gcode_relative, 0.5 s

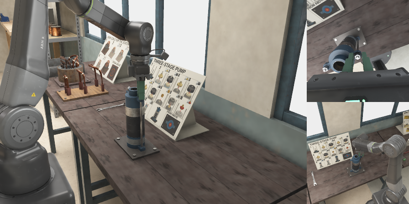R 493 104 242, 0 0 -100, -32 -95 0, 21. Base. Camera 32 -769 606, 47 80 -37, 86 -51 0

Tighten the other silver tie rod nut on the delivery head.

G91 G1 X0.0 Y0.2 Z-0.4 A0.0 B0.0 C0.2 S0.1
